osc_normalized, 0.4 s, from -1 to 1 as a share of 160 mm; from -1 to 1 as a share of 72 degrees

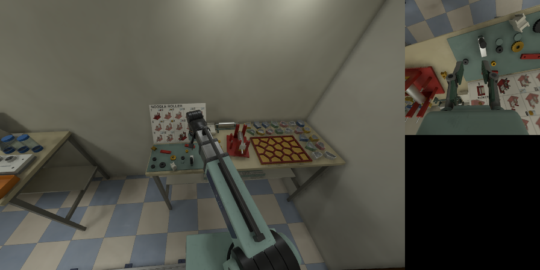R 582 168 159, 0 -1 -100, 22 98 0, 39. Base. Camera 37 165 791, 72 -5 -69, -6 -100 0

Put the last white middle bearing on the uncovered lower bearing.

[-0.064, 0.342, -0.052, 0.004, -0.001, 0.217, 0.17, 0.000, 0.000, 0.000]
